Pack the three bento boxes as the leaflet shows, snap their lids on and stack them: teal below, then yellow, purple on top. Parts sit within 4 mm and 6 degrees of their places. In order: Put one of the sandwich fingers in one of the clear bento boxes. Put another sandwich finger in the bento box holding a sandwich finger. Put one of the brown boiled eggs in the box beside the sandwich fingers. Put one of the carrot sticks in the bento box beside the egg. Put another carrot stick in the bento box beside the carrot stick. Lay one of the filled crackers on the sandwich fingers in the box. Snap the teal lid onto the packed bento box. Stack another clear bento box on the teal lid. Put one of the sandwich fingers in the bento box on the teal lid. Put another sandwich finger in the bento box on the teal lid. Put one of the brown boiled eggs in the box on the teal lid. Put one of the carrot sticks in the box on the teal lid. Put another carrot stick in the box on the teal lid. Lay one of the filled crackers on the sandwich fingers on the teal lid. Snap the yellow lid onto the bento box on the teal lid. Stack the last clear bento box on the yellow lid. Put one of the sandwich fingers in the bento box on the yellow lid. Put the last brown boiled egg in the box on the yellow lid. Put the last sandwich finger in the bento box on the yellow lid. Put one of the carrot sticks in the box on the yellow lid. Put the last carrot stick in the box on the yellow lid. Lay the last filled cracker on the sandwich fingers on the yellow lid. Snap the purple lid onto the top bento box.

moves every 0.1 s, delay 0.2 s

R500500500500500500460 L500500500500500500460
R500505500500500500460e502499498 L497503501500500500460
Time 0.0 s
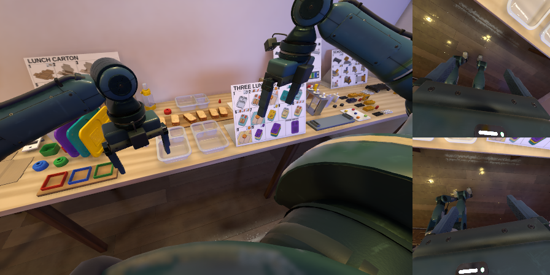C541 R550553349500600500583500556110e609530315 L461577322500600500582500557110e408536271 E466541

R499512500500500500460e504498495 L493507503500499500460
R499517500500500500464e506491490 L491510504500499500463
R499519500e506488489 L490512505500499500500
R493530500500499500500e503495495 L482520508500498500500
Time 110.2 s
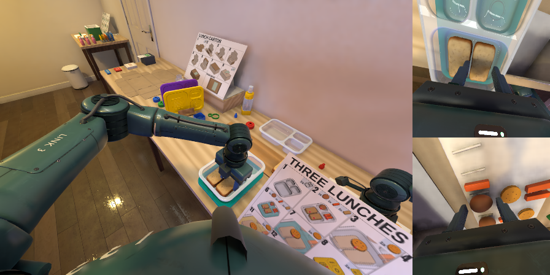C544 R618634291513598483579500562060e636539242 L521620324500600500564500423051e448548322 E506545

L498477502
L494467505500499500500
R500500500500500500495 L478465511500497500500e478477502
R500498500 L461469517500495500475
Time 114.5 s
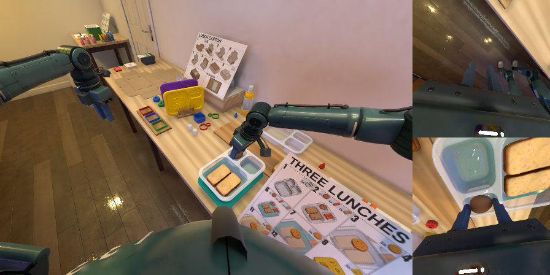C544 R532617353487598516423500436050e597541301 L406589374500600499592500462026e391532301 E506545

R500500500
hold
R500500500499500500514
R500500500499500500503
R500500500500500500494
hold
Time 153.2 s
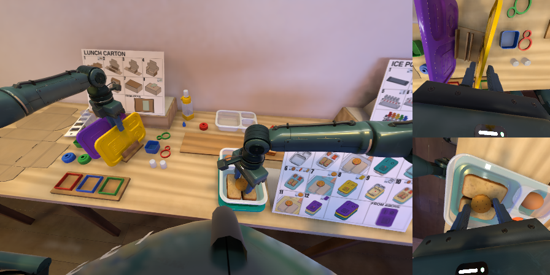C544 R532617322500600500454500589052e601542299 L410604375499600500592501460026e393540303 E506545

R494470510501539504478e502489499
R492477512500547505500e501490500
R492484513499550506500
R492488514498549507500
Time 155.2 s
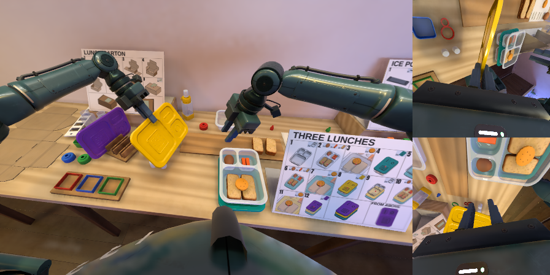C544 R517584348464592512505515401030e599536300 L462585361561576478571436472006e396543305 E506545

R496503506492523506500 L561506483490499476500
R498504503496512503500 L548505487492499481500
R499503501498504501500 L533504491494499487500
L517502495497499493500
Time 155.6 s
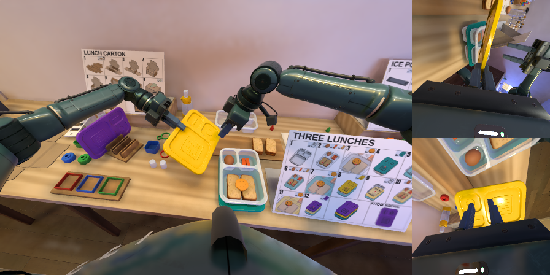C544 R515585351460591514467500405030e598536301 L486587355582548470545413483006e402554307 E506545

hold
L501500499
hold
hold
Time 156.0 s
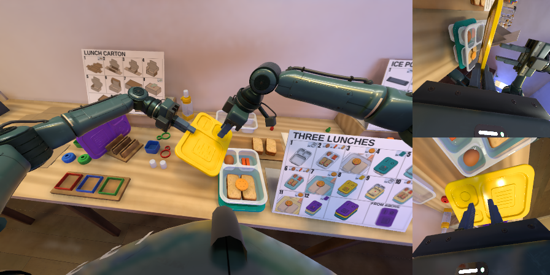C544 R514585351460591514467500406030e598536301 L491588353585543469540409486006e403557307 E506545

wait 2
R496512503500501501500
R492523506
R491526506500500501500
R492521504501500501500
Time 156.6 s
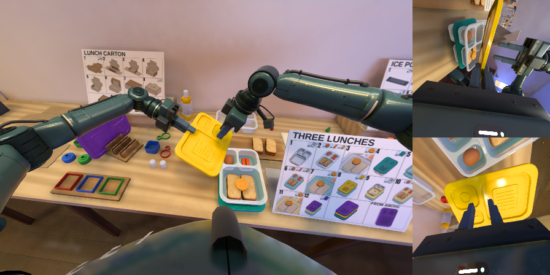C544 R513591352460590514466499406030e596539302 L491588353585543469540410486006e403557307 E506545

R494514502 L500500500500500499500
R497507501
R499503500
hold
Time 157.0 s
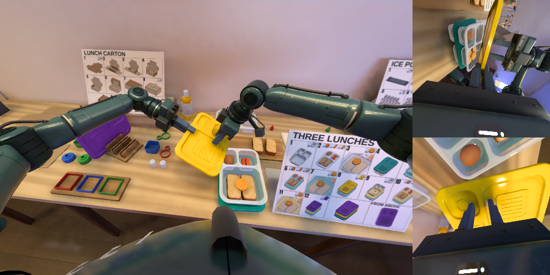C544 R510597353459590515466500406030e594543303 L491588353585542469540409486006e403558307 E506545

hold
R500500500500500500470
hold
hold
hold
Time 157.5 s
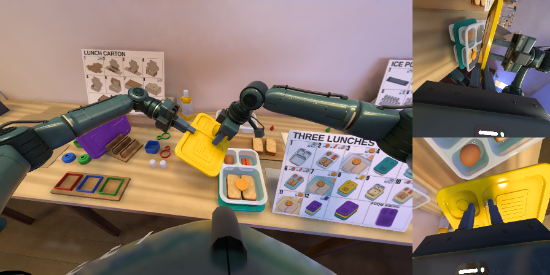C544 R510597353459590515466500406025e594543303 L491588353585542469540409486006e403557307 E506545

hold
hold
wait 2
L501500500500500500520
hold
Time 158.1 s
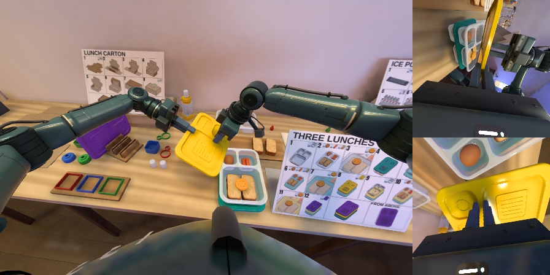C544 R510597353459590515466500406010e594543303 L491588353585542469540409486006e403557307 E506545

hold
hold
L499500500
hold
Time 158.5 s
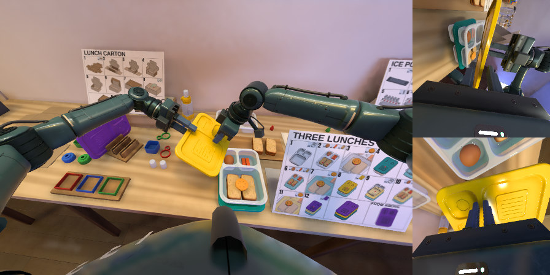C544 R510597353459590515466500406010e594543303 L491588353585542469540409486026e404557307 E506545

L493497502
L481492506
L473491511507503500500
L474496514519508502500
R506503497500499497500 L480504515531514503500e500489504
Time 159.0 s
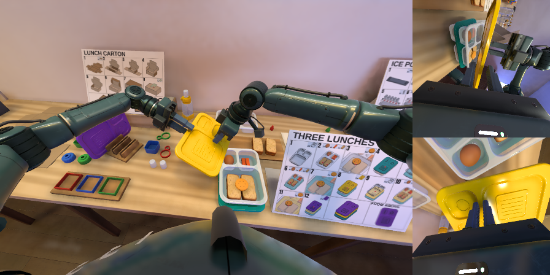C544 R510597353459590515466500406010e594543303 L485586355585543470540410484026e402556306 E506545

R517507491499496493500 L488513515539521504500e504491505
R531511484498492487500 L493519514541525506504e507495506
R543516479497489481500 L494520514541528507500e507495506
R548519476495487479500 L494519514539530508500
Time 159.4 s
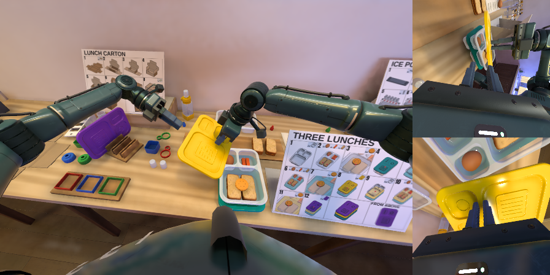C544 R515599351465593512471502404010e597541302 L478589362575561475533432434027e403553308 E506545

R549522475494487479500e509492495 L493518515538532509500
R539523479495490483500 L493517516535534510500
R523521487497494490500 L493518515533536512500
R511516494498497495500 L493518515531538513500
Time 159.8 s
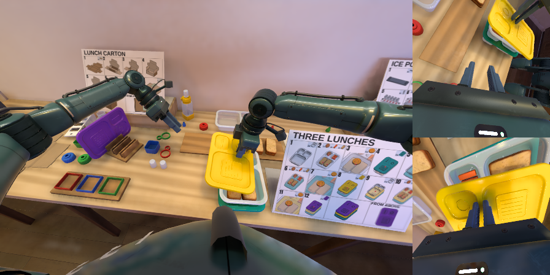C544 R536608340493600502489501401010e601539299 L475597368557581486497484401030e407551311 E506545

R504508498 L494517515528539514500
R501502500500499500500 L493516515525540516500e512493508
R500500500 L493516515522542518500e513491508
L492515516519542519500
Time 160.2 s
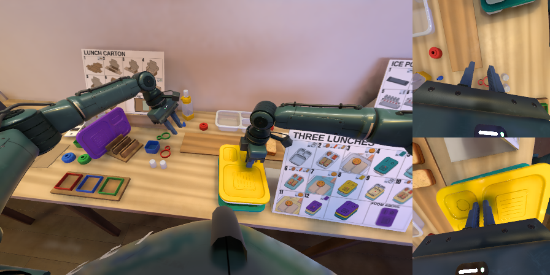C544 R540613338500600500494500400010e601540299 L472605375534594499442520421030e411549314 E506545

L492516515517542520500
L493513513513537518500
L495509510508527515500
L497505507505517510500
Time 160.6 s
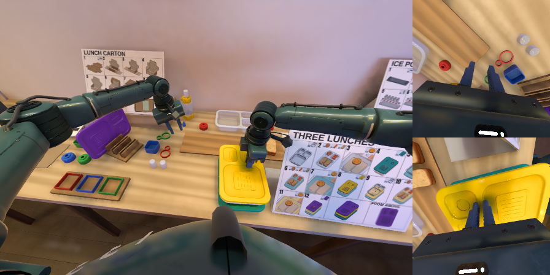C544 R540613338500600500494500400010e601540299 L469611381509599512403511479030e417548317 E506545

L499503503502508504500
L499501500500502501500
hold
L500500500
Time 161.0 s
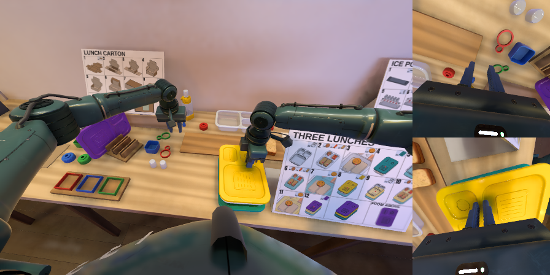C544 R540613338500600500494500400010e601540299 L468613384500598517400500501030e419548318 E506545

hold
hold
R499501499500500499500
R499502498501500498500
R499504498
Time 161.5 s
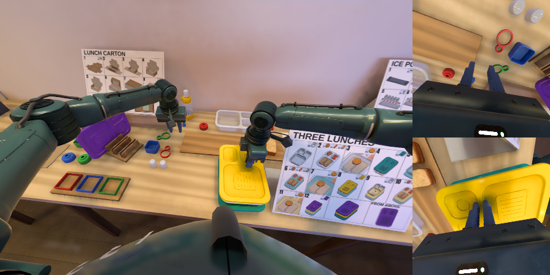C544 R540613338500600500494500400010e601540299 L467613384500599517400500501030e419548318 E506545

R499505499
R500507500
R500507500
R499505500
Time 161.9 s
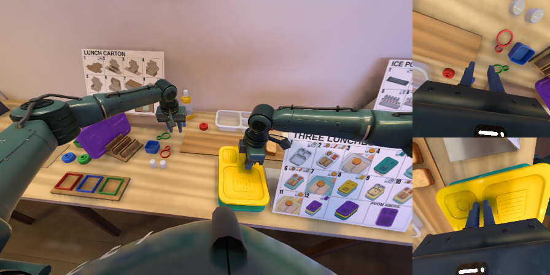C544 R540616337501600501494501400010e601541299 L467613384500599517400500501030e419548318 E506545

hold
R499502499
R500501500
R500500500
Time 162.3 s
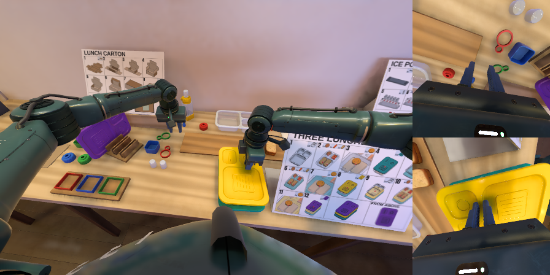C544 R540616338501600501494501400010e600541300 L467613384500599517400500501030e419548318 E506545

hold
hold
R499500500500500500514
R499500500500500500505
hold
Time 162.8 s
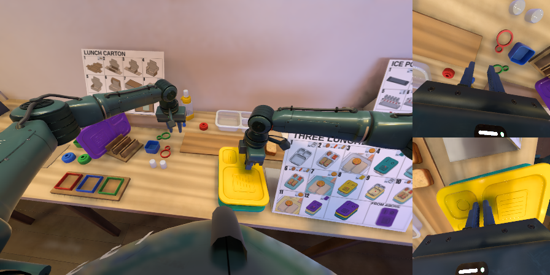C544 R540616338501600501494501400010e601541299 L467613384500599517400500501030e419548318 E506545

hold
R500493500
R500480500
R500463500e504479499
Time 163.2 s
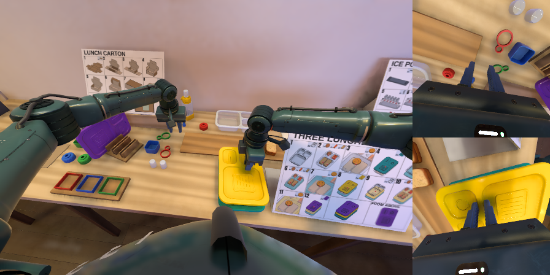C544 R540616337501600500494500400015e601541299 L467613384500599517400500501030e419548318 E506545

R500448500e504472498 Le500500500
R500440500e503471497
R500441501499500501500e501472497
R500442501
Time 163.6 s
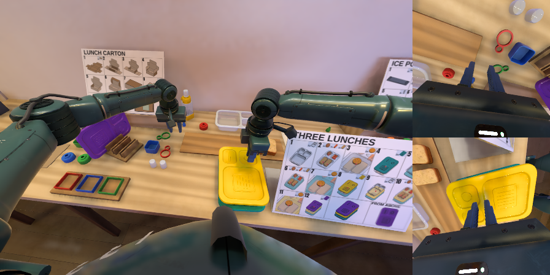C544 R540597338501600501494501400015e602530298 L467613384500599517400500501030e419548318 E506545

R500442501
R500451500
R500466499
R501481500
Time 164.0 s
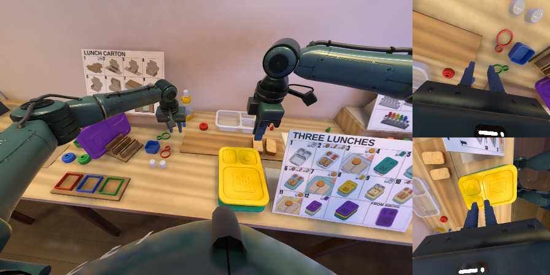C544 R540572338500600500494500400015e602520297 L467614384500599517400500501030e419548318 E506545

R501493501
R500498501
hold
R500500500500500501500
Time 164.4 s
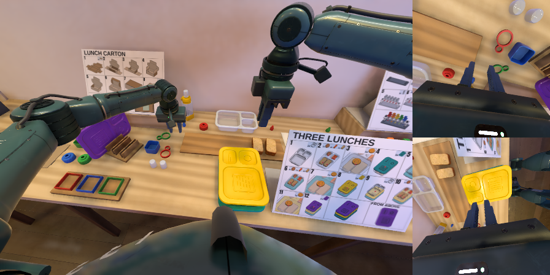C544 R540564338500600500494500400015e601518297 L467614384500599517400500501030e419548318 E506545

hold
hold
hold
hold
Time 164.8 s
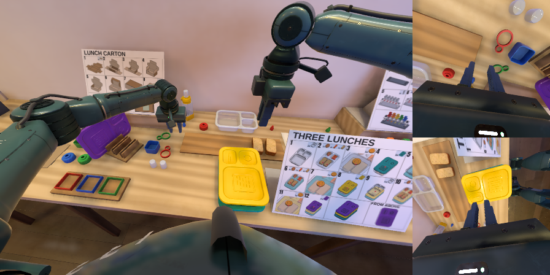C544 R540564338499600500494500400015e602518297 L467614384500599517400500501030e419548318 E506545

B501498500
B503493499
B506488498
B508484497
B510481496
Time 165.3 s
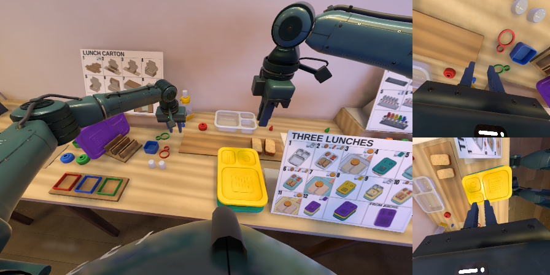C544 R540564338500600500494500400015e602518297 L468614384500599517400500501030e420548318 E506545

B511477495
B513473495
B515470494
B516468493
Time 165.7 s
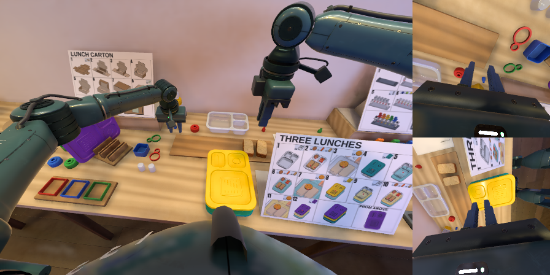C544 R540564338500600500494500400015e602518297 L468614384500599517400500501030e420548318 E506545

B517466493
B517464493
B518463493
B518463493
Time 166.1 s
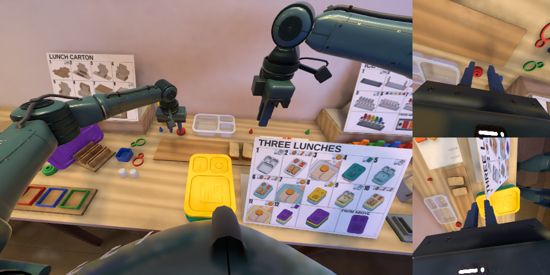C544 R540564338499600500494500400015e602518296 L467614384500599517400500501030e419548318 E506545

B518463493
B517464493
B517465493
B516467493
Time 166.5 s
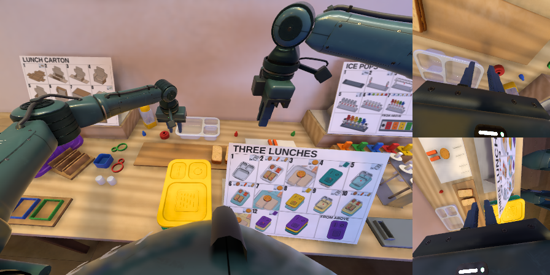C544 R540564338499600500494500400015e602518296 L467614384500599517400500501030e419548317 E506545

B515470494
B513473495
B512476496
B510480496
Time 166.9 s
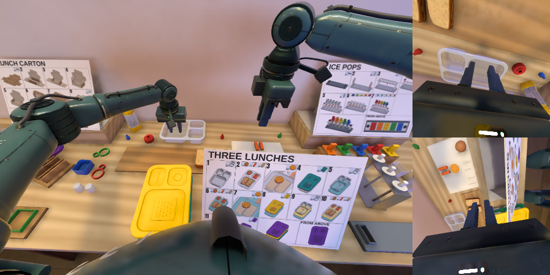C544 R540564338499600500494500400015e602518296 L467614384500599517400500501030e419548318 E506545

B508484496
B506488498
B504493499
hold
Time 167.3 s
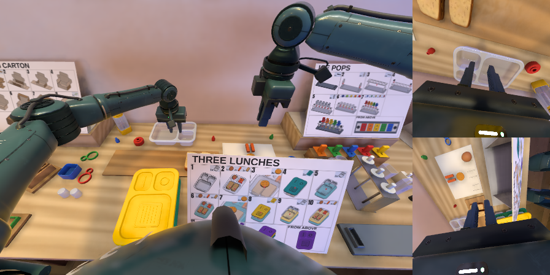C544 R540564338499600500494500400015e602518296 L467614384500599517400500501030e419548318 E506545

hold
hold
hold
hold
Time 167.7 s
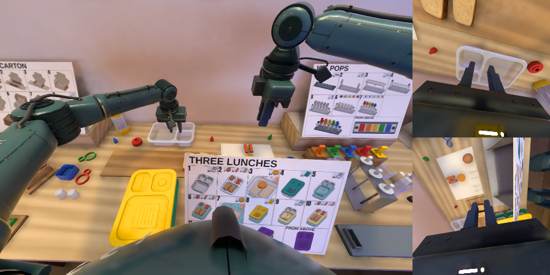C544 R540564338499600500494500400015e602518297 L467614384500599517400500500030e420548318 E506545

hold
hold
L497504512
L494508524500501500500
L494513523
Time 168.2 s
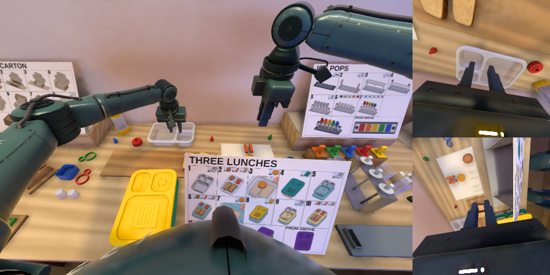C544 R540564338499600500494500400015e602518297 L467614385500599517400500501030e421548318 E506545

L494515517501501500500
L496510509501501500500
L499504504
hold
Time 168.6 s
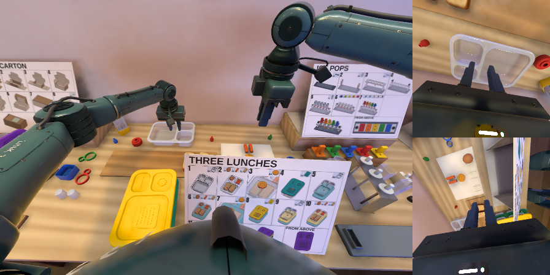C544 R540564338499600500494500400015e602518296 L464619393500598517400500502030e428551319 E506545

hold
hold
hold
L500511498
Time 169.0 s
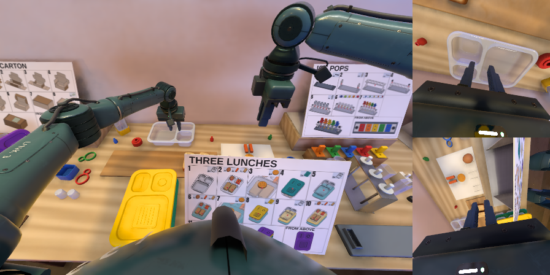C544 R540564338499600500494500400015e602518296 L465620394500598517400500502030e429551319 E506545

L499522497500499500500
L499524499
L500519502
L501512503
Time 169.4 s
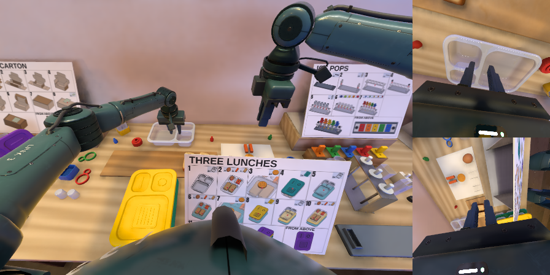C544 R540564338499600500494500400015e602518296 L464627393500598517400500501030e430555319 E506545

L501506501500500500470
L500502500
hold
hold
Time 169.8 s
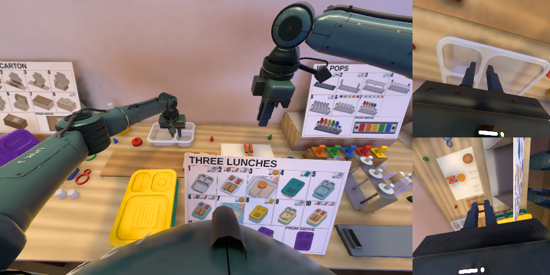C544 R540564338499600500494500400015e602518296 L464631394500598517400500501017e433557319 E506545

hold
hold
L500498500
L501485500
L501470499
